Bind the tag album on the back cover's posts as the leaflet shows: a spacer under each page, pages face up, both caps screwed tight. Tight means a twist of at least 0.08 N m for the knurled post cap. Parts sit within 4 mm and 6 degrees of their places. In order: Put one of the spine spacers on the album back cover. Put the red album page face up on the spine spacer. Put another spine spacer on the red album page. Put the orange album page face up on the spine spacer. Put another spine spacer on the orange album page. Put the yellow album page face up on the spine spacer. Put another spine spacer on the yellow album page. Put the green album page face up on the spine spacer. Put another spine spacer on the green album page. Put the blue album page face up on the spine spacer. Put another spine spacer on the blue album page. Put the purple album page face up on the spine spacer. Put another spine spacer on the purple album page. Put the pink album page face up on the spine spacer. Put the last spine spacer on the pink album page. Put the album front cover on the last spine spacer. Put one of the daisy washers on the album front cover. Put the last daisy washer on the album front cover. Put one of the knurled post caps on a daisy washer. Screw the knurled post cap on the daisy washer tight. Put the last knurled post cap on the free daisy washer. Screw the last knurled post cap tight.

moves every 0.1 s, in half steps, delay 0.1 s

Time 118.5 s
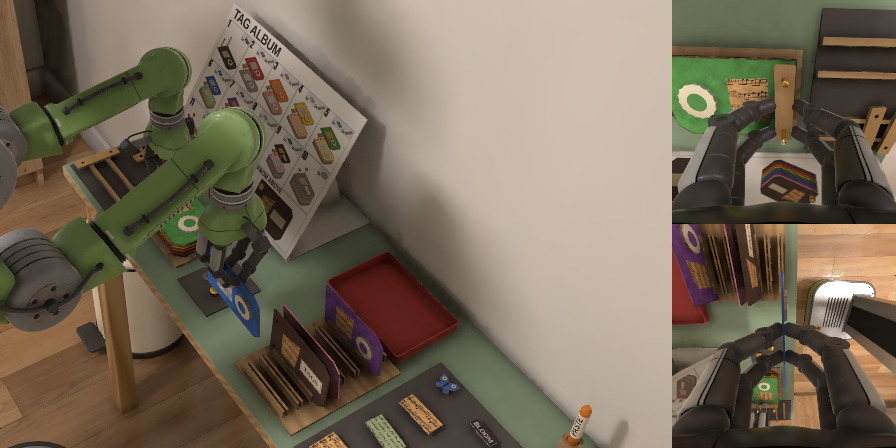C544 R483762489500600500419500441000t518494645i518506646m482506646r482494646e426719440 L448800576500600500441500581016t518516646i518484646m482484647r482516647e385742531

Lt500502500i500498500m500498500r500501500
Lt500502500i500498500m500498500r500502500
Lt500504500i500495500m500495500r500504500
Lt500504500i500494500m500494500r500504500
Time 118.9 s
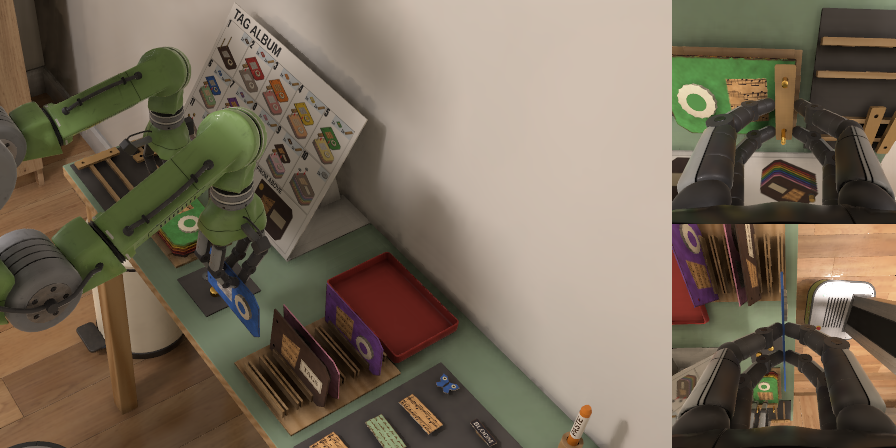C544 R483762489500600500419500441000t518494645i518506646m482506646r482494646e426719440 L447800576500600500441500581021t518519646i518481646m482482646r482519647e385742531

Li500494500m500493500
Li500495500r500502500
Lm500495501
Li500497501
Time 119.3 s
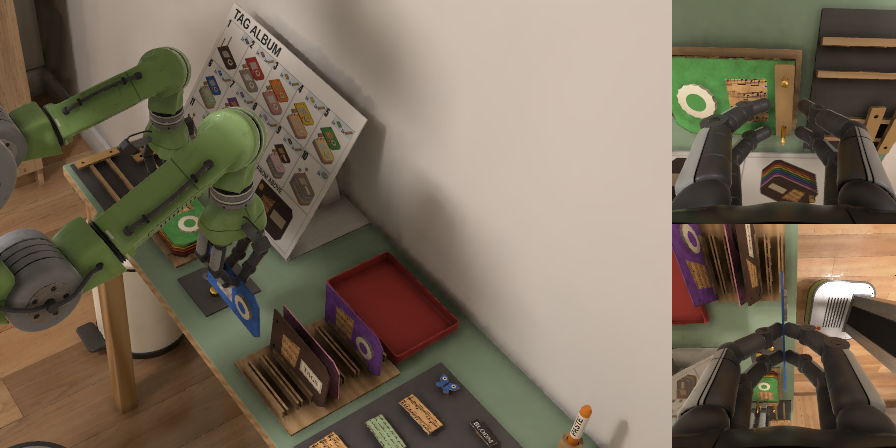C544 R483762489500600500419500441000t518494645i518506646m482506646r482494646e426719440 L447800576500600500441500581030t518522646i518476646m482476646r482522647e385742531

hold
Li500501501m500498501
Lm500499501
L497498499t500504500i500498500m500496501r500504500
L494488495503500497500t500510500i500491500m500489500r500509500
L491472492506500492500t500514500i500486499m500482499r500514500
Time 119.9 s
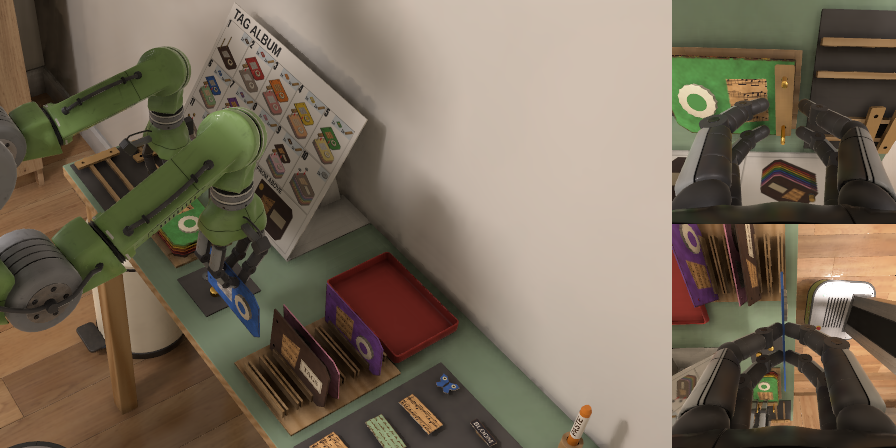C544 R483762489500600500419500441000t518494645i518506646m482506646r482494646e426719440 L447798575502600501441500581041t518528647i518471647m482469647r482528647e384742530

L488452483509500489500t500517500i500483500m500483499r500517500
R497498499 L486440475512500484500t500518500i500483500m500485500r500519500
R497498509499502503500 L493454471514504479500t500518500i500482500m500485500r500519500
R497500524497504505500 L503472470515504474500t500518500i500482500m500484500r500519500
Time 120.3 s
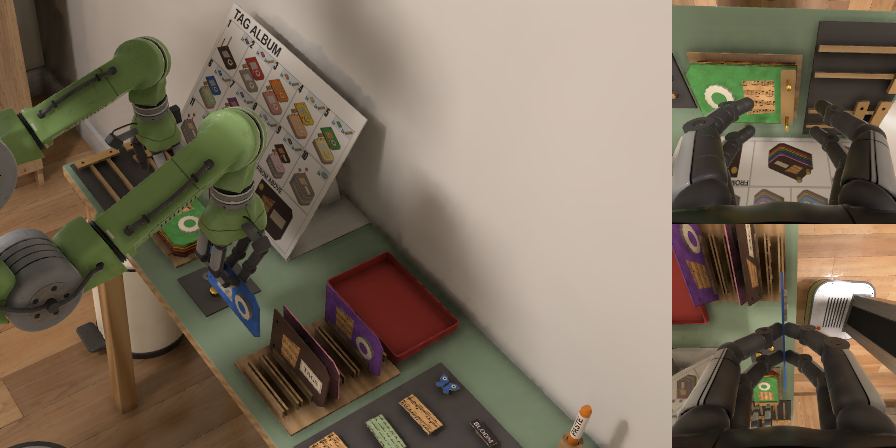C544 R482762490498600499419498442000t519494645i518506646m482506646r482494646e427719441 L446788570516598511442500582084t518550647i518450647m482450647r482549647e375744523

R499502544495506510500 L509480463516506470500t500515500i500481500m500482500r500519500
R499504563492508515500 L514480458517506467500t500515500i500481499m500482499r500519499
R498506580491510518500e555466569 L517480453519506467500t500517499i500482498m500482498r500518498
R497508591490512520500e559458580 L516480451519508467500t500518496i500482495m500482495r500518495e459502477
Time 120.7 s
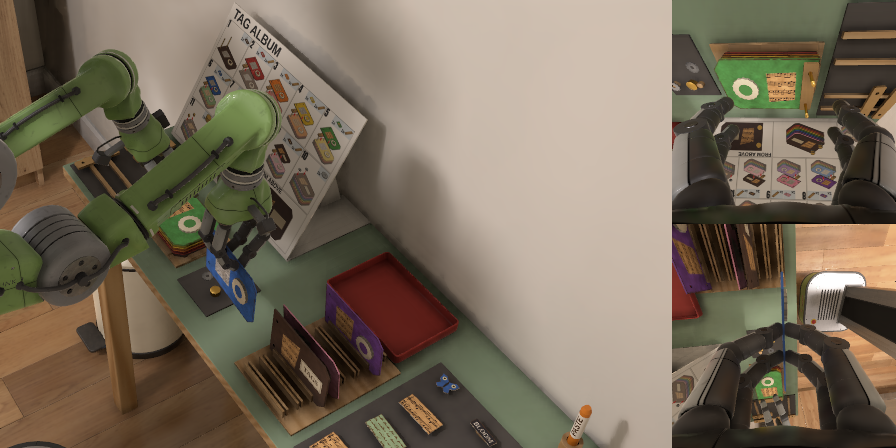C544 R482764505486599492416484448000t518494645i518506646m482506646r482494646e436714453 L450783561538590522446502584126t518572646i518427646m482428646r482572646e361746513

R496506594490512520500e561458588 L513480450517508467500t500516493i500482491m500482492r500518491e430498470
R495504592490512520500 L513480450518506465500t500514492i500486492m500486492r500514492e424492474
R496504579490514520500 L513480450518506465500t500508495r500509494
R495502563491514519500 L514480452519508467500t500505497i500496497
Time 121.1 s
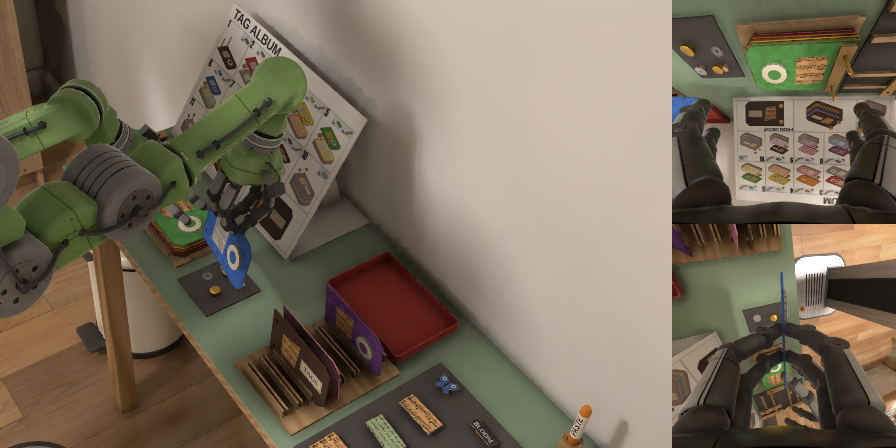C544 R480765524469594484416465459000t519494645i518506646m482506646r482494646e449705472 L454779551560574531451502587126t518587638i518412638m482412638r482588638e346746508

R489498558496510514500 L516480451519508467500
R481498559499506509500 L517482448518508465500t500501499
R469494556 L516480451518508465500
R461490550 L514482452517506467500
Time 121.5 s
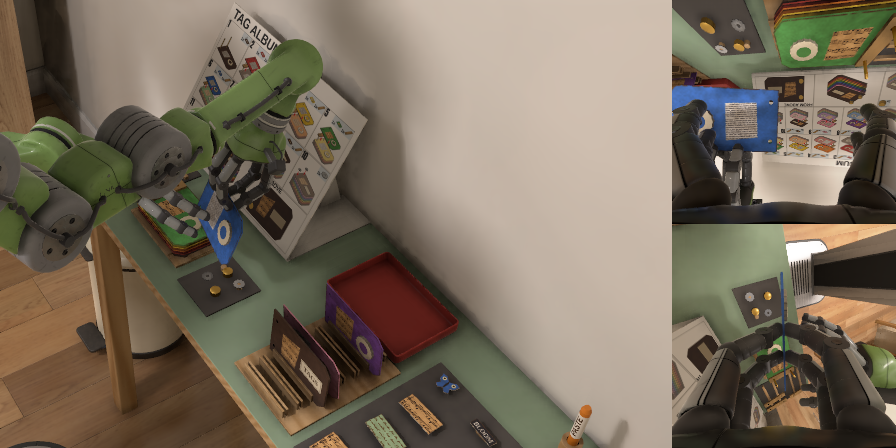C544 R475764536463591483417459463000t519494645i518506646m482506646r482494646e454701484 L459773541577552537456501590126t518589637i518411637m482411637r482589637e334744510

R464492532 L513486460512506473500
R474494519 L509490470510506480500
R487496506 L505496482
hold
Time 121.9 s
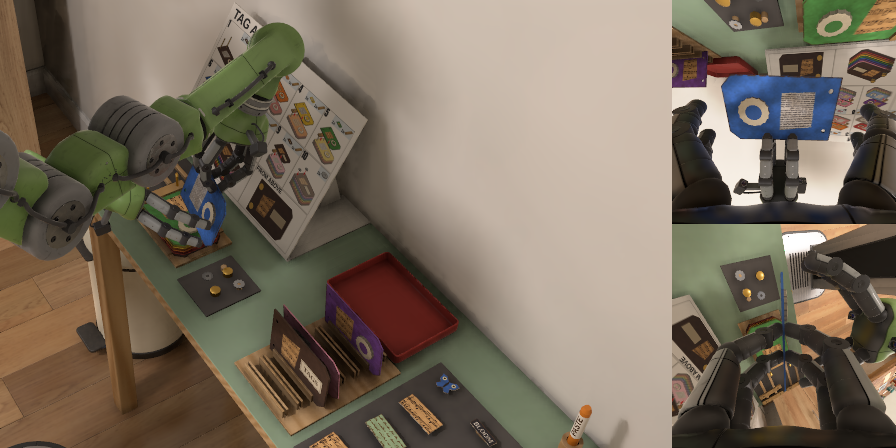C544 R470763540463591483417460462000t519494645i518506646m482506646r482494646e451701486 L461771536583541538459500591126t518589637i518411637m482411637r482589637e331743514

hold
R499498498
L499500498
L507502502501500497500
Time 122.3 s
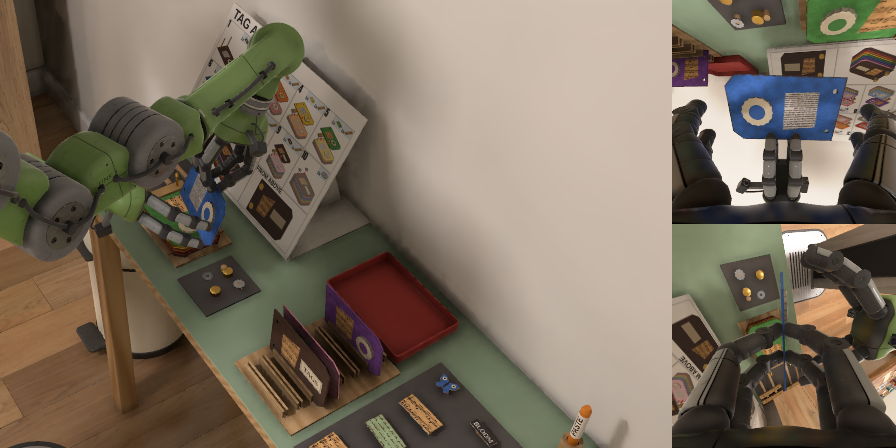C544 R471763541463591484417460462000t519494645i518506646m482506646r482494646e451702486 L461772536583541538459500591126t518589637i518411637m482411637r482589637e331743514

Ri500484492 L517506507501500496500
L526510509501500496500
L528512510503502495500
L526512511
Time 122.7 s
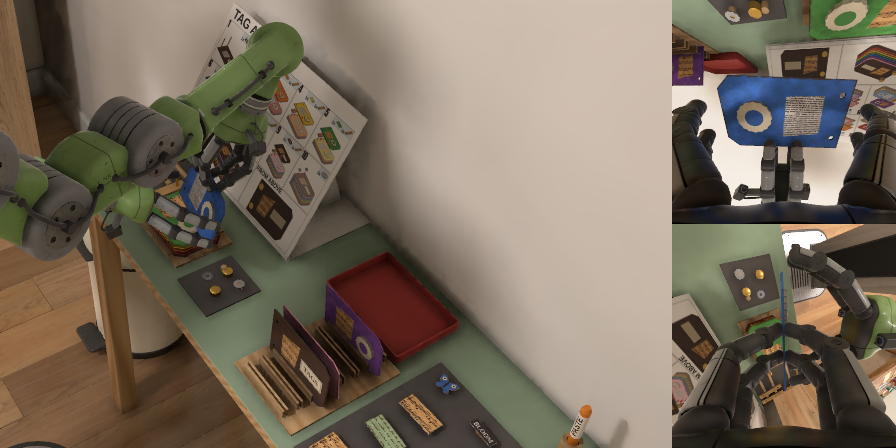C544 R471764541463591484417460462000t519494645i518506646m482506646r482494646e451702486 L467774539585537537460501592126t518589637i518411637m482411637r482589637e336745513

L519508509
L511502503
hold
hold
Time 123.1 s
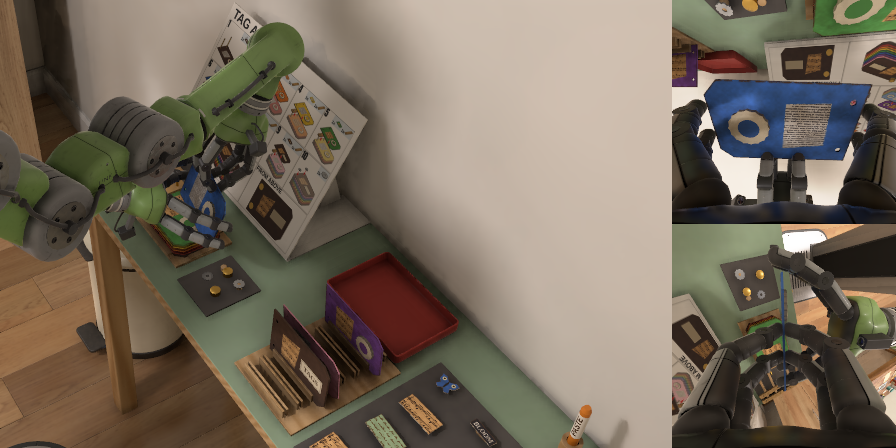C544 R471763541463591484417460462000t519494645i518506646m482506646r482494646e451702486 L469775540585537537460501592126t518589637i518411637m482411637r482589637e339746512

Lt500497502i500503502m500503502r500497502
Lt500492506i500508506m500509506r500491506
Lt500488508i500512508m500512508r500487508
Lt500492505i500509505m500508505r500492505
Lt500499499i500503500m500504501r500496501
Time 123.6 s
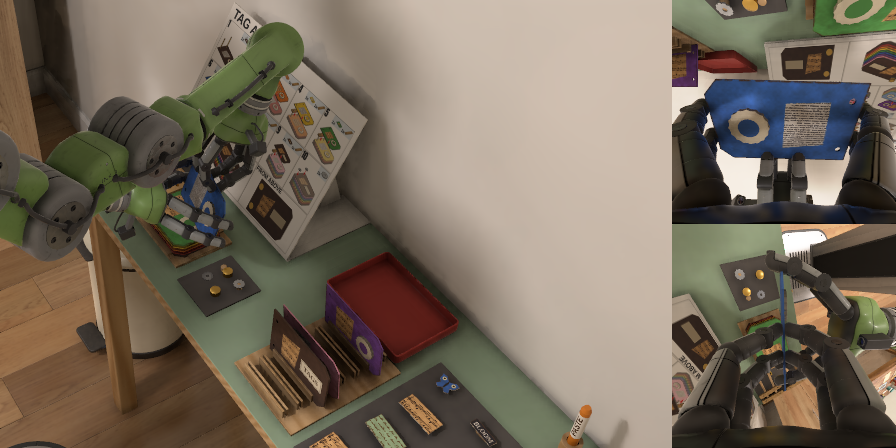C544 R471764540463591484417460462000t519494645i518506646m482506646r482494646e451702486 L469775540585537537460501592126t518583642i518416641m482416641r482584641e339746512

Lt500498500i500506502m500508503r500493502
hold
Lt500497501
hold
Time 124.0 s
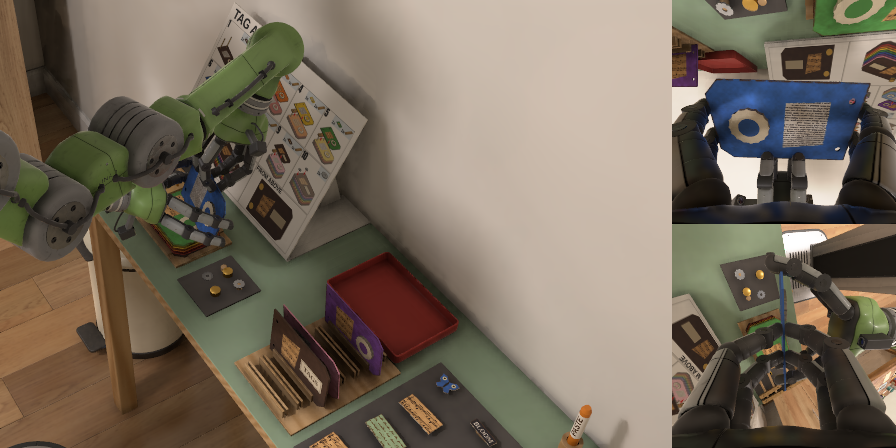C544 R471763541463591484417460462000t519493646i518507646m482507646r482493646e451702486 L469775540585537537460501592126t518583641i518417641m482417641r482583640e339746512

hold
Rt500506498i500492497m500491496r500509496
Rt500501500i500499500m500499500r500501500
Rt500499500i500501500m500501500r500499500
Rt500498500i500501500m500501500r500498500
Rt500498499i500502499m500502499r500498499
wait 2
Ri500501500
R501492497 Lt500497502m500506502
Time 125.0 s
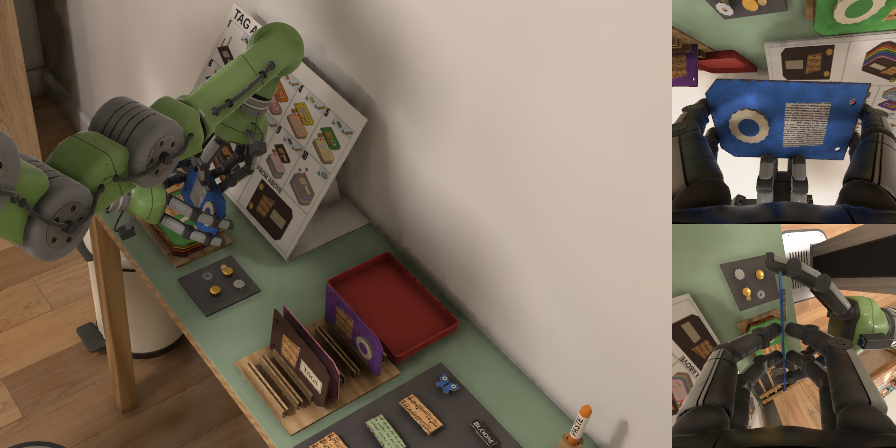C544 R471763541463591484417459462003t519490645i518509645m482509646r482490645e451702486 L469775540585537537460501592126t518582641i518417641m482417641r482583640e339746512

R506482500
R516476497
R527476487501498497500t500499501i500501501m500501501r500499501
R540484473502496493500i500502501m500502501r500498501 L496500501499498504500
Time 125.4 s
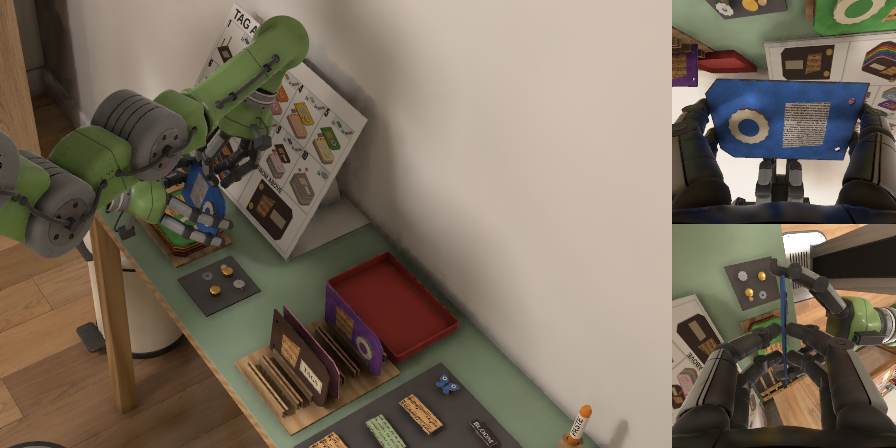C544 R476759539465592484416461461005t519490646i518510646m482510646r482490646e453698486 L469775540585537537460501591126t518583641i518417641m482417640r482583640e339746512

R549500457505494490500t500498501 L493502504495496510500
R560510445507494489500 L490506509489496518500
R569514438507492487500 L488510516485496526500
R572516435507492487500i500501500m500501500 L487510519484496530500
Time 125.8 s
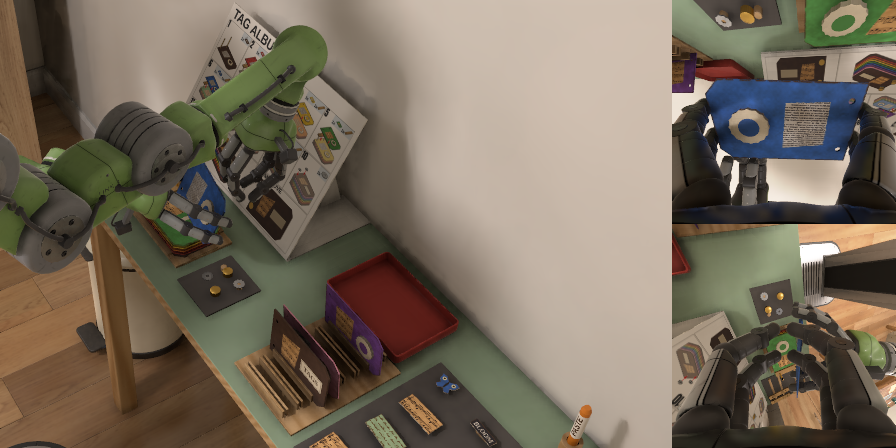C544 R490761528473596487416470455007t519488646i518511646m482511646r482489646e456701479 L467777543577553536457502590126t518583641i518417641m482417640r482583640e341746511

R572518435507492487500 L485510519483494533500
R572516435508492485500 L485510519481494533500
R570516436508492485500 L486510521481494533500
R570516436508492485500 L486510521483494533500
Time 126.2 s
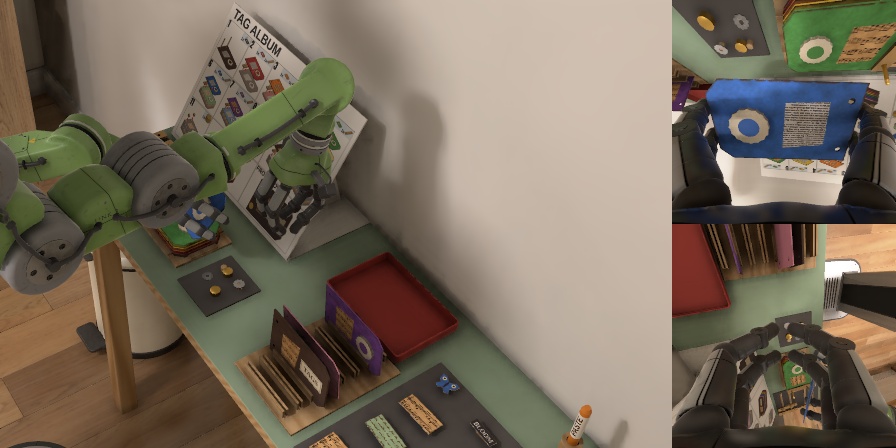C544 R507765514484598492416482449008t519488646i518512646m482512646r482489646e458706470 L463781547560574530452504588126t518583641i518417641m482417640r482583640e350746511

R572518435506492486500 L486510521483494533500
R570518436506492486500 L486512523482494535500
R567516439506494486500 L487512525482494535500
R560514445508494485500e511510469 L487512525481492533500e542498514
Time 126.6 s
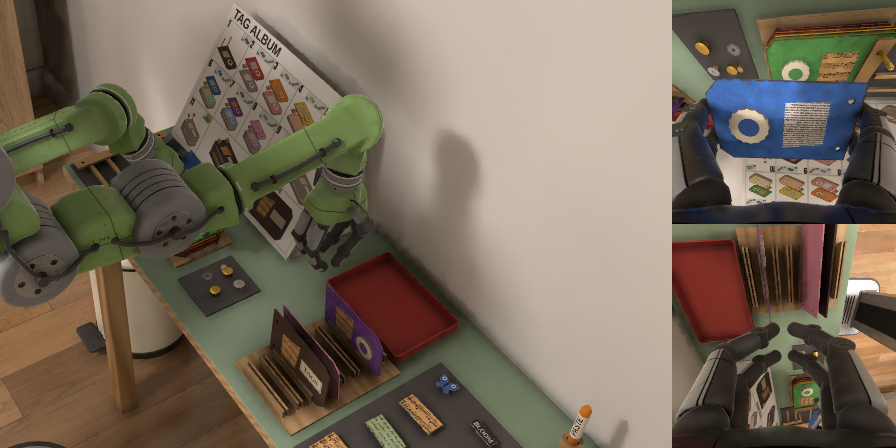C544 R521769502493600496417492444008t519488646i518512646m482512646r482489646e462710462 L460783552542588521449504586126t518583641i518417641m482417640r482583640e363746514

R549514455508492487500 L484512524483492533500e569494526
R537522463505494490500 L486512523482494535500e573492531
R529538472502498493500 L488510523482494535500e574486533
R519542481 L491508518481494533500e570480535
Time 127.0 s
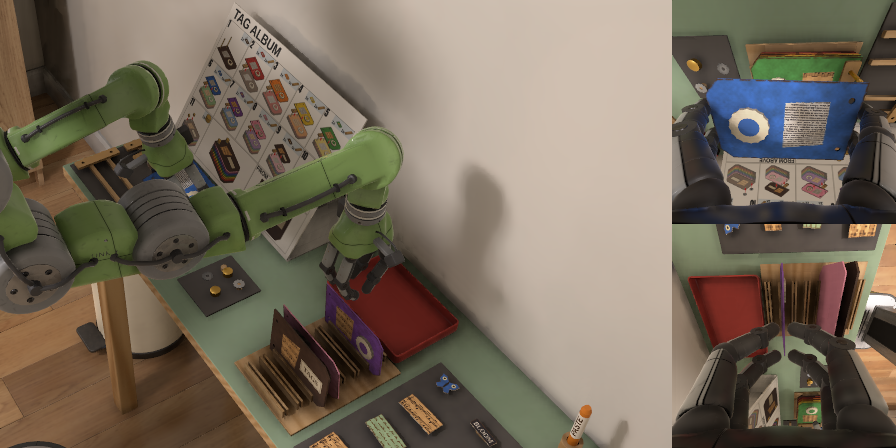C544 R531775494499600500419500441008t519488646i518512646m482512646r482489646e463713457 L456787556518598510444502583126t518582641i518417641m482417640r482583640e376744520

R508536491 L495506512483494533500e567476533
R499522498 L493508513487494525500e553480527
L488520516493496513500e524492516
L487528512497500505500e504502507
